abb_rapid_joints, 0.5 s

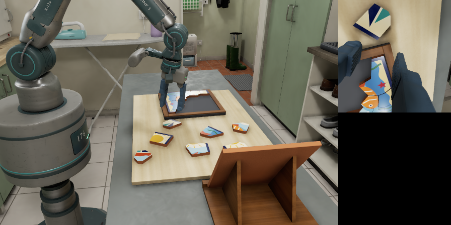R joints -2 29 111 5 51 -78, 490 31 935, -19 6 -98, -95 23 20, 53. Torso joints 178. Base. Camera 626 -900 1355, -12 89 -44, 99 12 -2
MoveAbsJ [-1.8,29.1,110.5,5.0,51.4,-77.8], vmax, fine, tool0;
g_MoveTo 52.9;
Set_torso [178.2];
Set_base [0.0,0.0,0.0];

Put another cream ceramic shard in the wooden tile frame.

MoveAbsJ [16.8,27.6,113.6,2.6,50.1,-84.0], vmax, fine, tool0;
Set_base [0.0,0.1,0.0];
